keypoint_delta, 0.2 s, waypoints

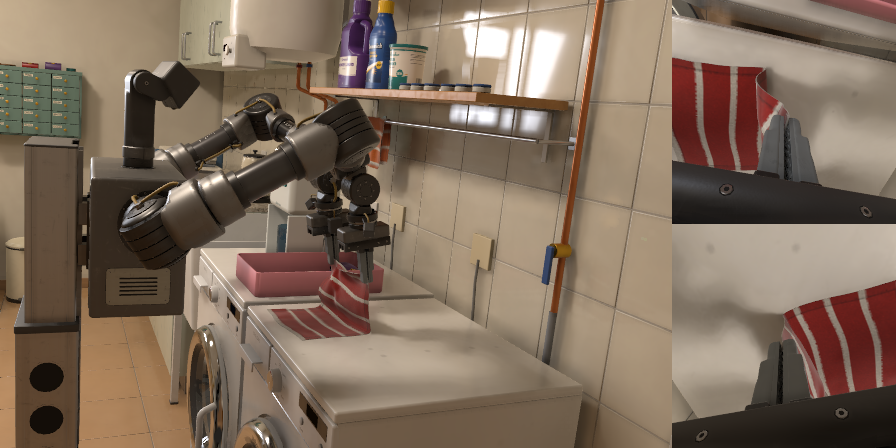R 103 385 1459, 16 99 6, -92 17 -34, 2. L 26 388 1620, 16 99 6, 92 -17 34, 3. Base. Camera 1375, 2 18 98, 100 -8 0

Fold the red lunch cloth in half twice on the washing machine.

R521504508496501498504500501 L520506509504500502496501498 B500500500
